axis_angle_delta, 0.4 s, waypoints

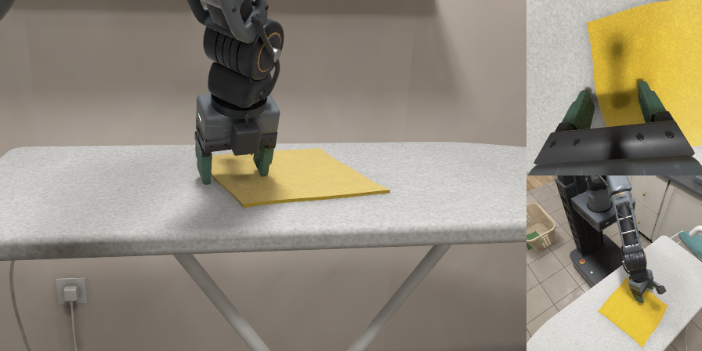R 637 -206 900, 41 3 -91, 20 -98 6, 70. Camera -102 -150 1123, 94 -12 -30, -12 -99 2

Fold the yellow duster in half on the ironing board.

position: 0.1 -0.2 -0.2; rotation: 0.60 0.18 0.78 0.5; gripper: 5.0
